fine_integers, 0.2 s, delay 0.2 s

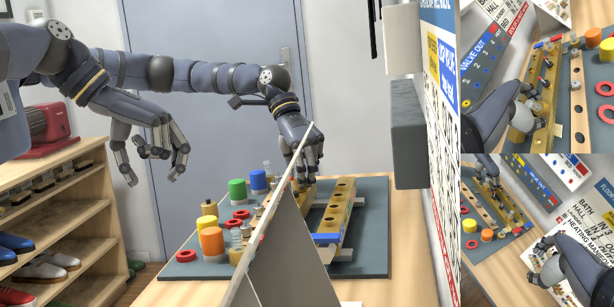R 458 -219 214, 0 1 -100, 98 20 0, 40, tips 15 19 124, 24 74 125, 7 74 125, -10 40 66, -22 39 59. L 651 157 80, 0 1 -100, -45 90 1, 33, tips 15 -23 124, 24 -71 125, 6 -71 125, -10 -43 56, -22 -42 51. Base. Camera 688 -990 399, -15 97 -21, 98 12 -14
45783,-21949,21442,-19818,-24351,-104,4038,1515,1901,12424,2374,7436,12495,654,7441,12474,-1024,4046,6594,-2176,3895,5942,65077,15678,8042,-7184,30551,105,3310,1471,-2285,12385,2409,-7133,12475,648,-7058,12490,-1003,-4300,5576,-2203,-4218,5093,0,0,0

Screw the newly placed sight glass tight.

45817,-22035,21392,-19819,-24348,-104,4038,1533,1905,12421,2366,7460,12488,655,7419,12438,-1033,4078,6589,-2149,3889,5943,65031,15541,7973,-15654,27232,65,3689,1471,-2085,12385,2411,-7319,12476,648,-7343,12488,-995,-4027,6383,-2179,-4053,5572,3,1,3
